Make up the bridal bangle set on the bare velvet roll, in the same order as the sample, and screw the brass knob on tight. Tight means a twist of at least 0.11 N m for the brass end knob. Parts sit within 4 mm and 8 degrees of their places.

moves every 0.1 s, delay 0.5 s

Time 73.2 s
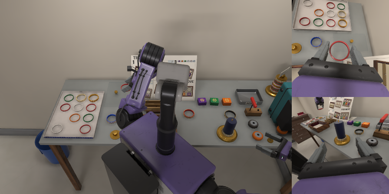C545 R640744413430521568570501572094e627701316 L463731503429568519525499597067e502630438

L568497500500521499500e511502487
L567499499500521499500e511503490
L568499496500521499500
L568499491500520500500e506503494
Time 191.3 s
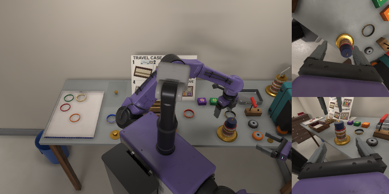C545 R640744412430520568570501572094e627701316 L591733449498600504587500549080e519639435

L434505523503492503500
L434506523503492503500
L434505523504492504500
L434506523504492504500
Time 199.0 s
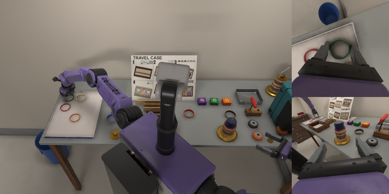C545 R640744412430521568570501572094e627701316 L357771521474595517553499585067e432681467

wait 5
L500497500e497495496
L500492500e497491495
L501483500
L501474499
L502462498
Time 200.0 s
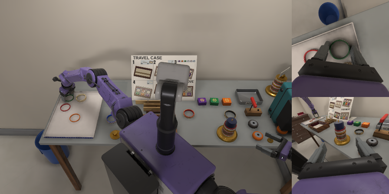C545 R640744412430521568570501572094e627701316 L357771521474595517553499585067e432681467

L506454497
L522455494500497500500
L540463491500495499500
L556473490499494499500
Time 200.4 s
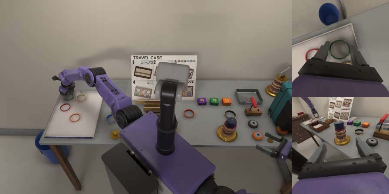C545 R640744413430521568570501572094e627701316 L358766521474595517553499585067e432677465

L564481490499493499500
L565487489499493499500
L563490487499493499500
L563492485499493499500
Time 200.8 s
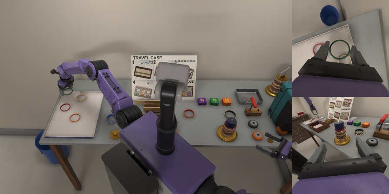C545 R640744412430521568570501572094e627701316 L363752519473595517551499586067e438662465

L563493484499492500500e554477494
L564494485499492500500e556482493
L565493487499492500500e556486492
L565493488499493499500e555488488
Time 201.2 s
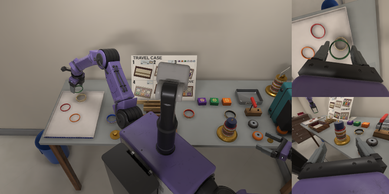C545 R640744413430521568570501571094e627701316 L382746517472595515545499589067e450651464

L565493487499493499500e555490485
L565492486499493499500e555492480
L565491485499492499500e555494476
L566490486499492499500e554497473
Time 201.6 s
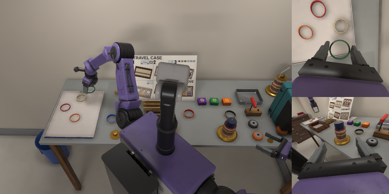C545 R640744412430521568570501571094e627701316 L406743511470595512536499593067e473640461

L566490488499493499500
L566491489499494500500
L565493490
L564495489500501500500
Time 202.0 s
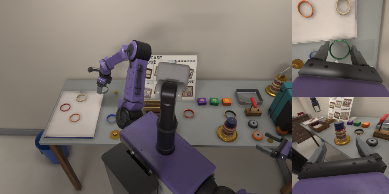C545 R640744412430521568570501571094e627701316 L428740507470595510528499596067e492637455

L564496489500505499500e532502463
L565496490500508499500e528502462
L566497490499509499500e517497464
L567498491499509499500e505491468
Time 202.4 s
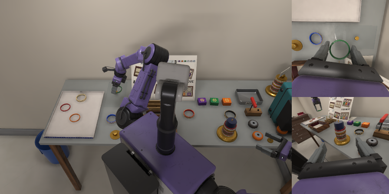C545 R640744412430521568570501572094e627701316 L450737504469595507521499598067e509637444

L566498491499509499500e495487473
L566498491499509499500e491486478
L567497491500510499500e489487483
L567497491500510499500e488488488
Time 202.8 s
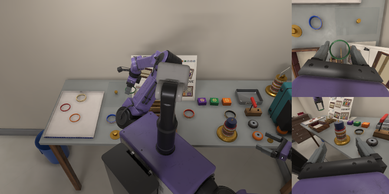C545 R640744412430521568570501572094e627701316 L472735500470595510528499596067e519638431

L567497490500510499500e487490493
L566497488499510499500e487491498
L565497486499510499500e487493502
L563496482500510499500e489493502
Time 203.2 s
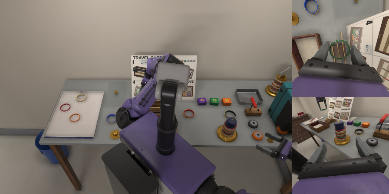C545 R640744412430521568570501572094e627701316 L494735497471595512538500593067e518634423

L561497478500511499500e491495501
L560496473500511499500e492496502
L560497469500512499500e496498502
L560497466500512499500e498500504
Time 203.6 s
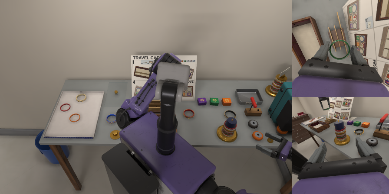C545 R640744412430521568570501572094e627701316 L516733493472595515549500587067e514631421

L559498465500512500500e502502505
L558498466499511500500e505505507
L558497466499511500500e508507509
L558497467499512499500e511509511
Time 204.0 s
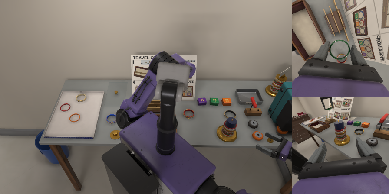C545 R640744412430521568570501572094e627701316 L537732485475595519559499580067e512629421

L559497466500512499500e514512509
L558496465500512499500e517514509
L557496465500512499500e520517506
L556496467500512499500e522520507
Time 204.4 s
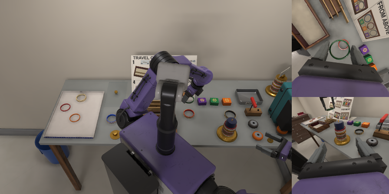C545 R640744412430521568570501572094e627701316 L557731474477595522570500572067e513631422

L556498468500511500500e525525507
L557498468500511500500e527529509
L556499467500511500500e529534509
L552505468500511499500e528536505
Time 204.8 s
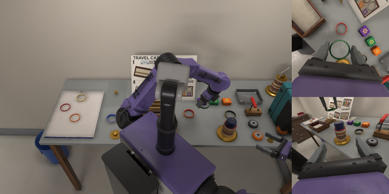C545 R640744412430521568570501571094e627701316 L574730464481595525578500562067e517634425

L545512472500510499500e527539503
L531520480e521534504
L518525489500504499500e515528507
L508523496e508518507
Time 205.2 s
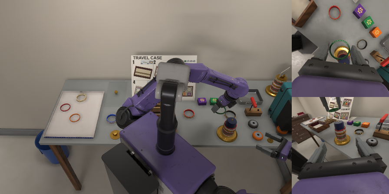C545 R640744412430521568570501571094e627701316 L596729451484595527587500550067e528645428

L503518500
hold
hold
L499501500
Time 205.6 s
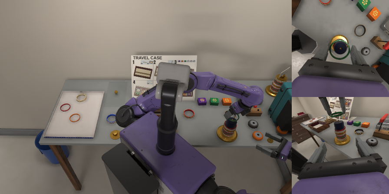C545 R640744412430521568570501571094e627701316 L609735443487595529591500542067e536657430

hold
hold
hold
hold
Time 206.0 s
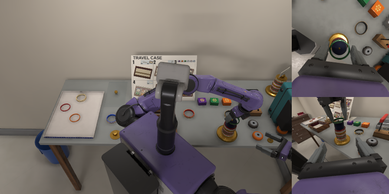C545 R640744412430521568570501572094e627701316 L610739443488595529591499541067e537660431

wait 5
L499501501
L498503501
L497505501
L498507501
L498509501
L499512501
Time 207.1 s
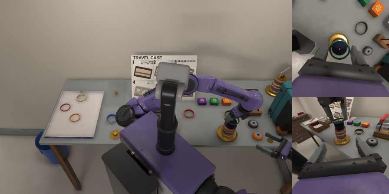C545 R640744412430521568570501572094e627701316 L609739443488595529591499541067e537659431

L499514501
L500514501
L500513501
L500510501
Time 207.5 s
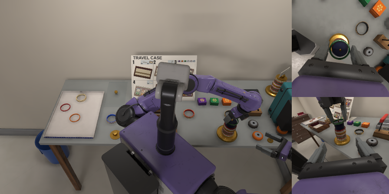C545 R640744412430521568570501572094e627701316 L609741444488595529591499541067e537660431

L500508500
L500505500
L499504500
hold
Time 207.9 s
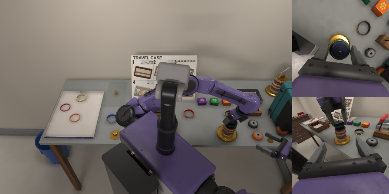C545 R640744412430521568570501572094e627701316 L608746444488595529591499541067e538662432

hold
hold
L500500500500500500514
hold
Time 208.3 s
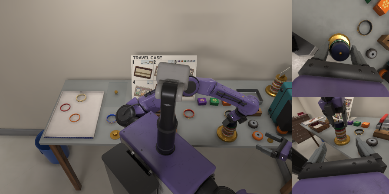C545 R640744412430521568570501572094e627701316 L608748444488595529591499541067e538663432

hold
hold
hold
hold
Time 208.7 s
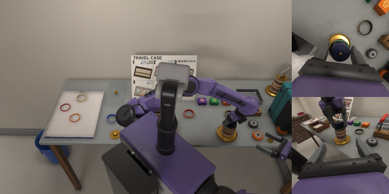C545 R640744412430521568570501572094e627701316 L608749444488595529591499541067e538663432

L499495500
L499488500
L499477500
L498467501500499500500
L488459504499497500500
L475458508499494499500
L459470513499491499500
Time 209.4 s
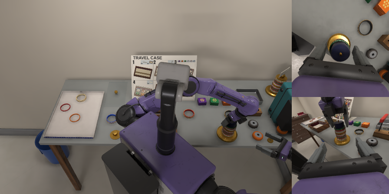C545 R640744412430521568570501572094e627701316 L608748444488595529591499541081e538662432

L447486516498488498500e460461520
L439499519498486498500e456466523
L436505520498486498500
L434507521498486498500
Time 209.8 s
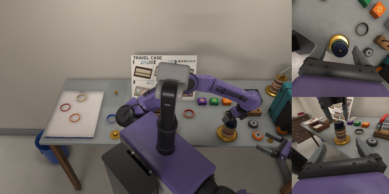C545 R640744412430520568570501572094e627701316 L606737445488595528590499543081e533654432

L433508521497485498500
L434508522497485498500
L435508523497485498500
L434507524498485498500
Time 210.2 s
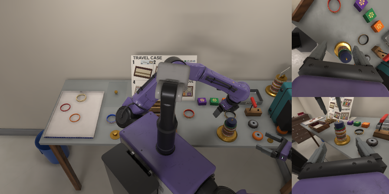C545 R640744412430520568570501572094e627701316 L589732450487596525584497555081e519641439

L433505524498485498500e448489513
L433505524498485498500e446492511
L434505524498485498500e446495509
L436506524498485498500e448498506
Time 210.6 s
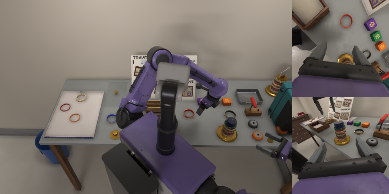C545 R640744412430520568570501572094e627701316 L567734457486597520573496568081e503634444

L441505523498486499500
L455504517498490499500
L470503510499493500500
L481502505e484502501
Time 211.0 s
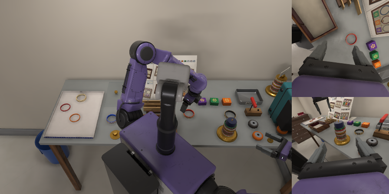C545 R640744412430520568570501572094e627701316 L545736466487598515560496580081e484630448

L486501504500497501500e483506506
L488501504500497500500e478511512
L487503500498498501500e466528527
L487503497497498501500e448557545
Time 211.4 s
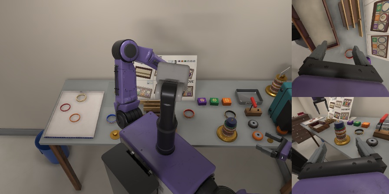C545 R640744412430521568570501572094e627701316 L528737472487599511548496587081e472630449

L487502502499498500500e437588554
L488500508501496499500e443592544
L488500510502496499500e459578527
L487501507502496499500e472565514
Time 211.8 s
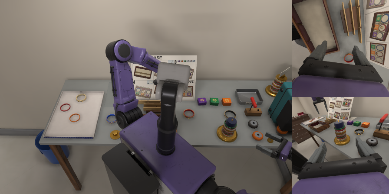C545 R640744412430520568570501572094e627701316 L522738474487599510544497590081e462634453

L483502505501496500500e472581509
L478503507500495500500
L473504511499494499500e477605492
L471505512499493499500
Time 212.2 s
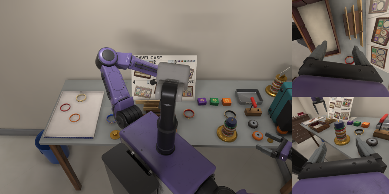C545 R640744413430521568570501572094e627701316 L518738474487599508542499591081e446656466

L463506514499491499500e479564473
L452508517499489499500e471545463
L441508520499487499500e465531456
L435508522499486499500e464518453
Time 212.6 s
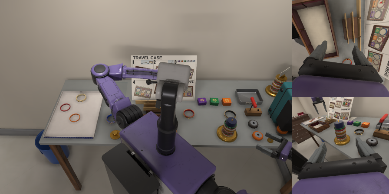C545 R640744412430520568570501571094e627701316 L512739477488599508537497593081e434693469

L432507521499485500500e466509453
L432507519499485500500e469503453
L431506513499485500500e472499452
L431506508500486500500e475497451
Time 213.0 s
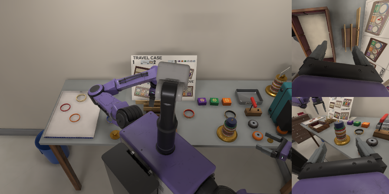C545 R640744412430520568570501572094e627701316 L499741482491599505527498596081e425713457

L430505505500486500500e477493451
L429504505501486499500e480489452
L430503506501486499500e483485457
L431503506501486499500e489490464
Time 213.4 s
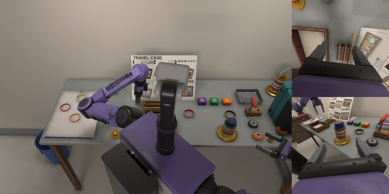C545 R640744412430520568570501572094e627701316 L477744488492600502509499600081e415716441

L432504507500487500500e493496471
L433505507500486499500e496498477
L433506507500486499500e498501482
L433506506501486499500
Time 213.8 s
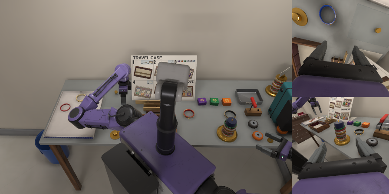C545 R640744412430520568570501572094e627701316 L453745490494600501492499600081e408713424

L434505506501486500500
L434504506501486500500
L434504506501486499500e503508505
L433504506501487499500e504509510
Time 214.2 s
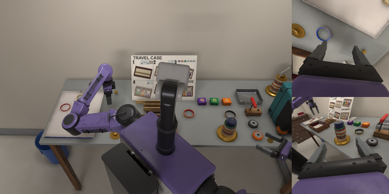C545 R640744412430520568570501572094e627701316 L433747492495600500478499598081e406712417

L431505506501487499500e504507515
L430505506501486499500e504504521
L430506505501486499500e505502525
L432506505501486500500e505498531
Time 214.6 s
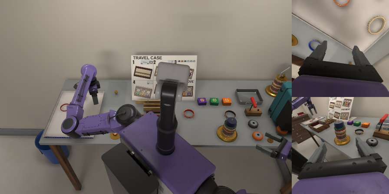C545 R640744412430521568570501572094e627701316 L407748494496600500460499592081e406714414

L437513505501487500500
L445523506501489500500
L460533504500492501500
L477537502
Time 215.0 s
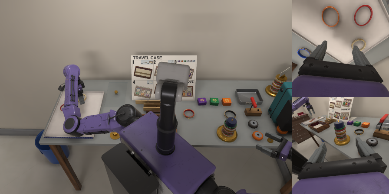C545 R640744412430521568570501572094e627701316 L383750496499600500446499584081e408716420

L491533501
L499524501501500501500
L501514502
hold
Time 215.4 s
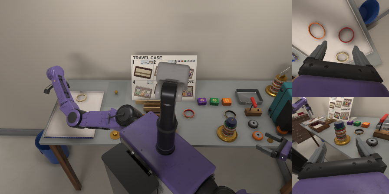C545 R640744412430521568570501572094e627701316 L362756497501600500434500575081e410713431

hold
hold
hold
L501501500
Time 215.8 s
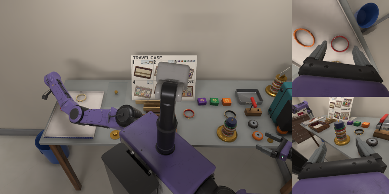C545 R640744412430521568570501572094e627701316 L358766497500600500432500574081e411715433

L501502501e502504501
L501505501e503505502
L501507502
L501508501
L501509501
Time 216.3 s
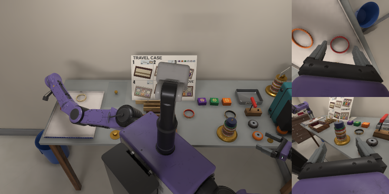C545 R640744412430521568570501572094e627701316 L359767498500600500432500574081e411715433

L501507500
L501505500
L500503500
hold
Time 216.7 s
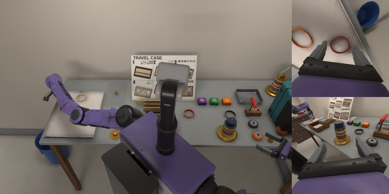C545 R640744412430521568570501571094e627701316 L359769498500600500432500574081e412716433

hold
hold
L500500500500500500497
L500500500500500500496
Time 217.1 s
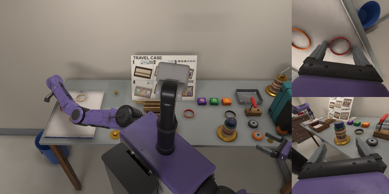C545 R640744412430521568570501572094e627701316 L359771498500600500432500574081e412717433

hold
L500499500500500500497
hold
L500499500500500500497
